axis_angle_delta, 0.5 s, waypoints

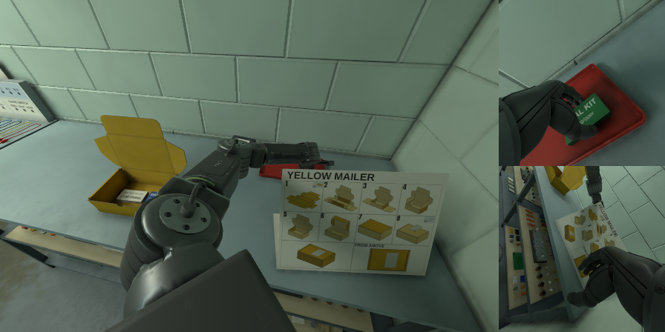R 402 -172 987, 21 14 -97, 7 99 15, 43, tips 12 12 104, 18 67 105, 3 67 105, -11 68 102, -23 70 92. L 632 456 819, 10 -9 -99, -66 -75 0, 42, tips 14 -12 105, 17 -67 105, 3 -66 105, -11 -66 102, -23 -64 92. Base. Head 59 41. Camera 97 72 1394, 38 64 -66, 86 -51 0

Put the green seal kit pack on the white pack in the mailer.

right position: 0.0 0.0 0.0; rotation: -0.89 -0.23 -0.40 0.6; gripper: 4.3; thumb: 0.1 0.0 0.0; index: 0.0 0.0 0.0; middle: 0.0 0.0 0.0; ring: 0.0 0.0 0.0
left position: -0.6 0.2 2.8; rotation: -0.08 -0.06 -0.99 0.5; gripper: 2.8; thumb: 0.0 -2.4 -0.5; index: 0.0 1.3 -0.3; middle: 0.0 0.9 -0.2; ring: 0.0 0.4 -0.1; little: 0.0 0.1 0.0
base: 0.0 -0.1 -0.1
